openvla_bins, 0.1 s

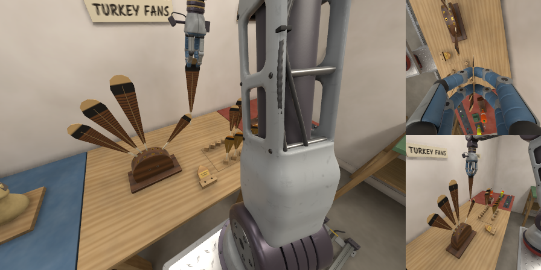R -39 -287 541, -9 79 61, -28 -61 74, 0, tips 18 -5 146, 18 6 146, -18 7 145, -18 -4 146. Base. Camera 590, 0 -76 -65

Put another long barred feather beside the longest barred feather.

116 131 121 127 122 126 1 128 128 128 128 128 128 128 128 128 128 128 128 128 128 128
